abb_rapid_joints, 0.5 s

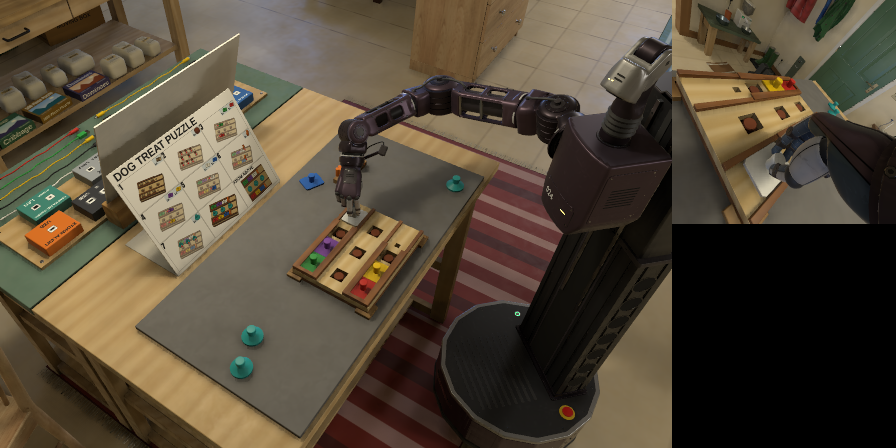R joints 72 53 -77 76 113 -62 -55, 527 -203 70, -3 5 -100, 35 93 3, 10, tips 13 26 104, 22 48 106, 5 49 104, -9 36 47, -18 35 43. Torso joints 630. Base. Camera 783 797 1120, -14 -67 -73, -98 20 0
MoveAbsJ [71.6,52.6,-77.4,76.1,113.4,-62.4,-55.3], vmax, fine, tool0;
g_MoveTo 9.6;
Set_thumb [12.7,26.4,104.2];
Set_index [21.6,48.1,105.5];
Set_middle [4.6,49.2,104.4];
Set_ring [-8.9,36.3,47.2];
Set_little [-18.4,35.2,42.7];
Set_torso [630.2];
Set_base [0.0,0.0,0.0];

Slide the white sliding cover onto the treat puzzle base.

MoveAbsJ [73.1,44.5,-77.3,68.0,112.0,-63.3,-54.9], vmax, fine, tool0;
g_MoveTo 0.0;
Set_thumb [16.8,41.5,99.2];
Set_index [17.7,37.1,101.5];
Set_middle [5.6,46.1,103.3];
Set_ring [-8.6,36.1,47.1];
Set_little [-17.9,34.7,43.1];
